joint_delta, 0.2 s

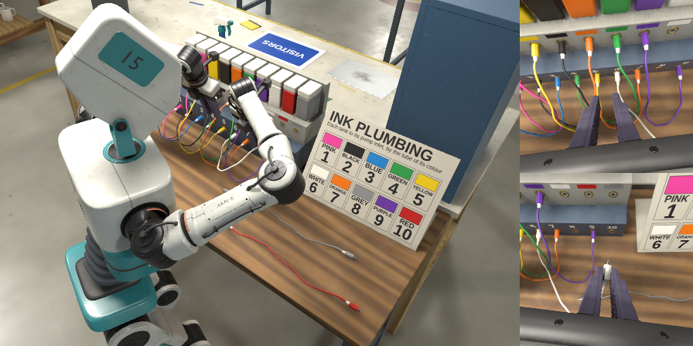R joints 117 18 -90 97 -81 82 -114, 473 18 207, 34 17 -93, 26 -96 -8, 13. L joints 133 55 -108 122 -83 92 -92, 432 264 183, 35 15 -93, 42 -91 0, 22. Torso joints 328. Base. Camera -88 -870 1071, 39 62 -69, 86 -51 3

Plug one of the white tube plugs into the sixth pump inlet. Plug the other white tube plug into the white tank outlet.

R465472510453491459476487 L536502521515549556567504 B500500500
